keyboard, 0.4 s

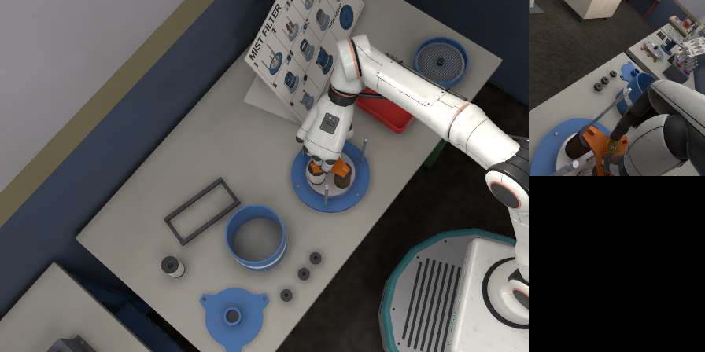R 43 1315 478, -2 100 0, -49 -1 -87, 9, tips 22 45 177, 23 86 178, 10 64 89, -14 61 79, -31 60 72. Camera 2308, -9 95 31, 100 9 0

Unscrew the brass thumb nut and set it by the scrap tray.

> z2 thumb 1 -11 3 index -2 11 3
